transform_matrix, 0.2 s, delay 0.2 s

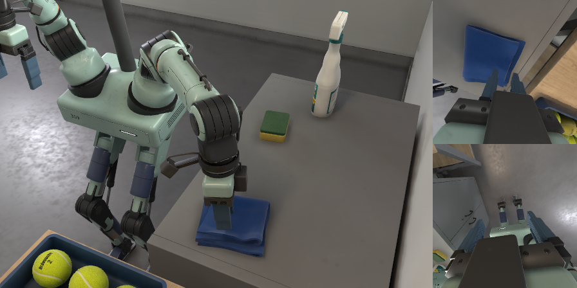R 296 23 1095, 0 0 -100, 0 -100 0, 94. L 372 573 970, -1 8 -100, 95 31 1, 31. Camera 872 791 1581, -71 -33 -63, -43 91 0
right matrix: 1.000 0.001 0.001 0.296 0.001 -1.000 0.000 0.023 0.001 0.000 -1.000 1.095; gripper: 0.094
left matrix: -0.311 0.950 -0.014 0.372 0.947 0.311 0.083 0.573 0.083 0.012 -0.996 0.970; gripper: 0.031

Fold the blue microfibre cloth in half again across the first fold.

left matrix: -0.277 0.955 -0.109 0.376 0.949 0.289 0.125 0.580 0.151 -0.069 -0.986 0.937
